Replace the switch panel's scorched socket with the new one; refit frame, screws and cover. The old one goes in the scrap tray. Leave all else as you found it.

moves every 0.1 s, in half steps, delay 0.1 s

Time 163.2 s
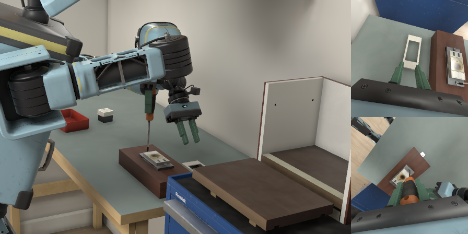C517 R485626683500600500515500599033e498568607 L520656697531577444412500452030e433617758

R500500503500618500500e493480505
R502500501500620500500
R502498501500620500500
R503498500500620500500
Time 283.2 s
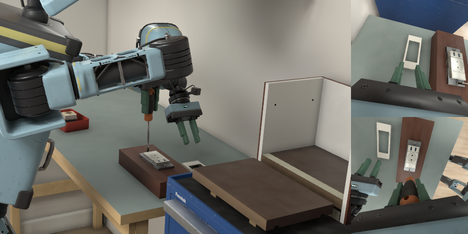C517 R485627682500600501443501418033e499568606 L521656696531577444412500452030e433615758

R500496503500394500500
R499500502500386500500
R499500502500382500500
R499498502500380500500
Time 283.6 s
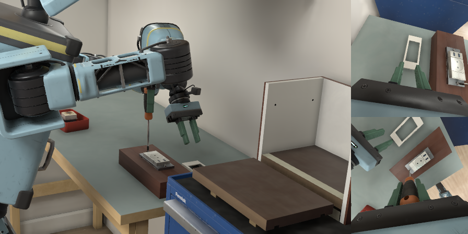C517 R486626682499600500516500401033e499571606 L521656696531577444412500452030e433615758

R499500502500380500500
R499500502500382500500
R499500502500380500500
R497500500500380500500
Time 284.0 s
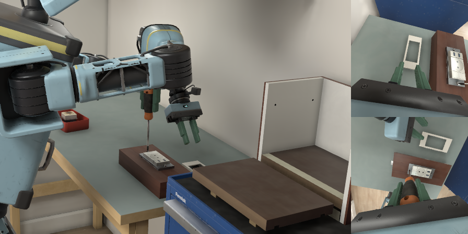C517 R486626682500600499587500450033e499574607 L521656696531577444412500452030e433615758

R497500500500380500500e500504503
R497500500500380500500
R498500499500380500500
R498500499500382500500
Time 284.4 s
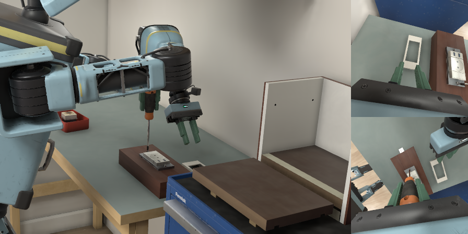C517 R485626683500600499596500527033e499575607 L521656696530577444412500453030e433616758

R498500499500382500500
R498500499500380500500
R500500497500380500500
R500500497498382499500
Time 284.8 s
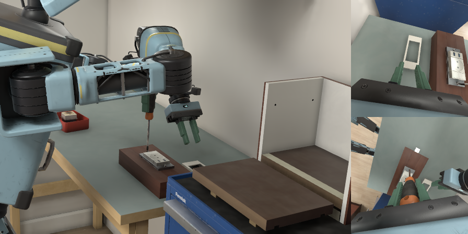C517 R485626683501600500529500596033e500577607 L521656696531577444412500452030e433615758

R501500498498384499500
R501500498500386500500
R503500497500386500500
R503504497500398500500
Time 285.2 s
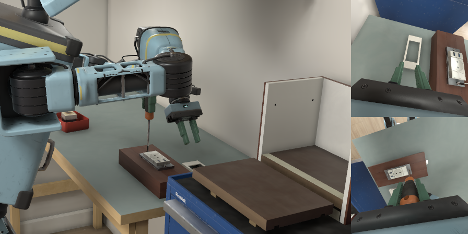C517 R485626682501600501445500584033e500579606 L521656696531577444412500452030e433615758

R501512498498414499500
R500512500498466499500
R498506499500530500500
R498506499499578502500e500494500
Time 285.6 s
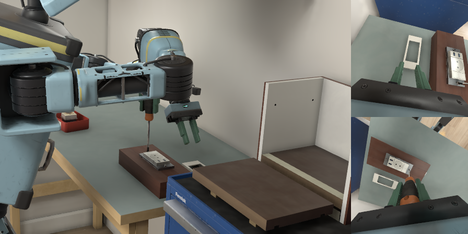C517 R485627682501600501409500542033e500580606 L521656696531577444412500452030e433615758

R499504502499604502500
R499504502499614502500
R499504502500616500500
R499506502500618500500
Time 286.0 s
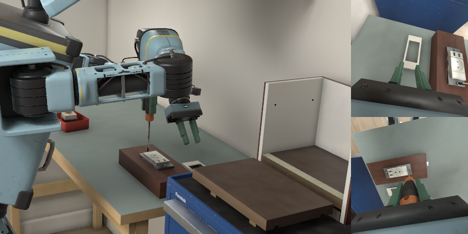C517 R485627682501600501447500585033e500579607 L521656696530577444412500453030e433616758

R499506502500620500500
R499506502502622501500
R500506503500622503500
R500506503500622503500
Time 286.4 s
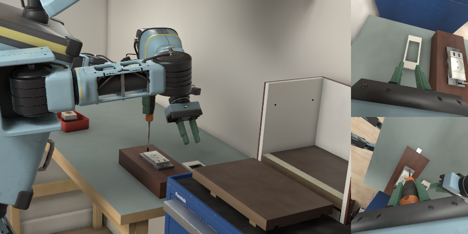C517 R485627682502600500541499591033e500578607 L521656696531577444412500452030e433616758

R500506503500622500500e498490499
R500506500500622500500 L500500500
R502506501502622501500
R502506501502622501500
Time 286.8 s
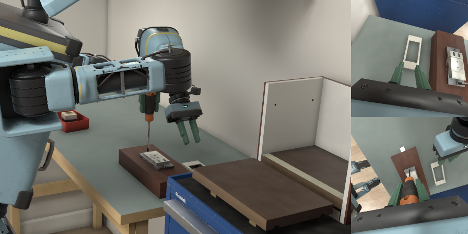C517 R485627683501600499597499525033e499576608 L521656696531577444412500452030e433615758

R502506501502622501500
R500506500502622501500
R501506498500622500500
R501506498500620500500
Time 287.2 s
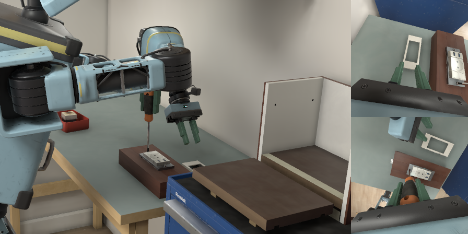C517 R486627682500600499580500440033e500575607 L521656696531577444412500452030e433616758

R501506498500620500500
R501506498500618500500e500486494
R501506498500616500500
R501506498500610500500
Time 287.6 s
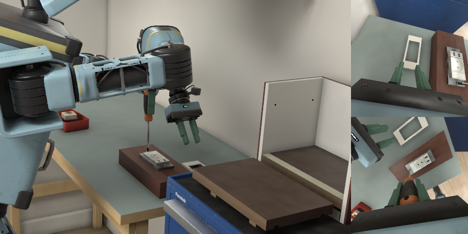C517 R486627682499600500505500400033e500573606 L521656696531577444412500452030e433616758

R500506500500596500500
R500506500500572500500
R500506500500538500500
hold
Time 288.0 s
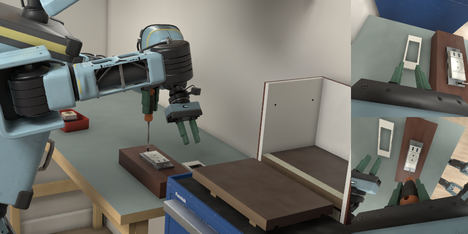C517 R486627682499600501441500419033e499571606 L521656696531577444412500452030e433616758

R500506500500504500500
hold
hold
R500498500500470500500
